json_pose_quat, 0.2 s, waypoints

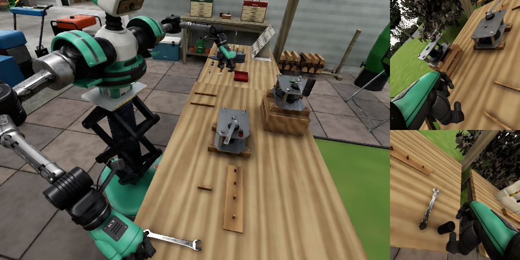R 520 -570 925, 0 0 -100, 100 -3 0, 21, tips 16 22 106, 17 72 108, 7 43 74, -10 40 66, -21 39 59. L 445 375 1023, 0 0 -100, -94 34 0, 21, tips 17 -22 107, 17 -72 108, 6 -44 74, -10 -40 66, -22 -39 59. Base. Camera 707 -695 1447, -29 73 -62, 91 41 5
{"right": {"position": [0.520, -0.570, 0.925], "rotation": [0.001, -0.717, -0.697, 0.001], "gripper": 0.021, "thumb": [0.016, 0.022, 0.106], "index": [0.017, 0.072, 0.108], "middle": [0.007, 0.043, 0.074], "ring": [-0.010, 0.040, 0.066], "little": [-0.021, 0.039, 0.059]}, "left": {"position": [0.445, 0.375, 1.023], "rotation": [0.001, -0.573, 0.820, -0.001], "gripper": 0.021, "thumb": [0.017, -0.022, 0.107], "index": [0.017, -0.072, 0.108], "middle": [0.006, -0.044, 0.074], "ring": [-0.010, -0.040, 0.066], "little": [-0.022, -0.039, 0.059]}, "base": [0.000, 0.000, 0.000]}

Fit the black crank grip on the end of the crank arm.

{"right": {"position": [0.522, -0.569, 0.911], "rotation": [-0.001, -0.712, -0.702, 0.003], "gripper": 0.020, "thumb": [0.016, 0.021, 0.106], "index": [0.017, 0.073, 0.108], "middle": [0.007, 0.044, 0.073], "little": [-0.022, 0.040, 0.059]}, "left": {"thumb": [0.017, -0.023, 0.107], "index": [0.016, -0.072, 0.108], "little": [-0.021, -0.039, 0.059]}, "base": [0.000, 0.000, -0.001]}
